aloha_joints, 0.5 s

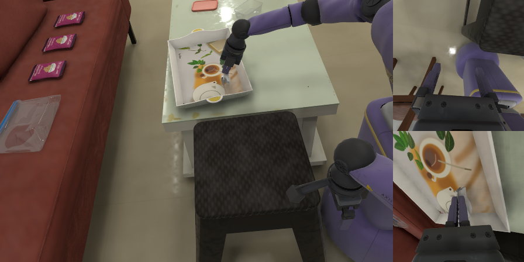R joints 62 57 -43 65 60 -60 -74, 506 -396 58, 36 -9 -93, -90 24 -37, 2. L joints 64 80 -48 140 81 -91 56, 313 225 158, 0 0 -100, 0 -100 0, 68. Torso joints 6. Camera 513 559 826, 10 -66 -74, -99 2 -16
[1.118, 1.404, -0.840, 2.437, 1.407, -1.593, 0.981, 1.00, 1.083, 0.988, -0.743, 1.140, 1.050, -1.050, -1.289, 0.03, 0.006]

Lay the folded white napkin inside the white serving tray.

[1.118, 1.405, -0.840, 2.437, 1.407, -1.593, 0.981, 1.00, 1.169, 0.855, -0.754, 0.879, 1.040, -0.989, -1.423, 0.00, 0.006]
